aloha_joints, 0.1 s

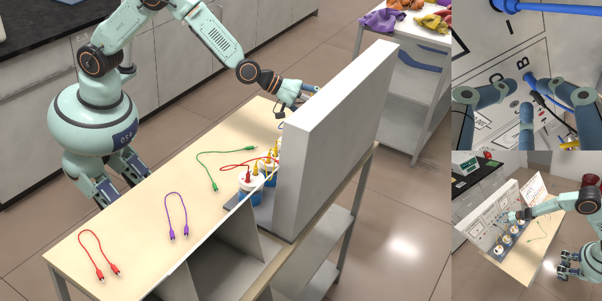R joints -3 27 93 145 21 82, 732 93 235, 89 26 -37, -43 72 -54, 26, tips 0 -22 147, 18 11 147, -18 10 146. Torso joints 205. Base. Camera 1028 -1092 984, -37 70 -61, 88 48 2
[-0.053, 0.474, 1.620, 2.532, 0.375, 1.429, 0.19, 0.000, -0.022, 0.147, 0.018, 0.011, 0.147, -0.018, 0.010, 0.146, 0.205, 0.000, 0.000, 0.000]

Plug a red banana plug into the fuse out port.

[-0.030, 0.360, 1.726, 2.515, 0.366, 1.427, 0.19, 0.000, -0.021, 0.147, 0.018, 0.011, 0.146, -0.018, 0.010, 0.146, 0.205, 0.000, 0.000, 0.000]
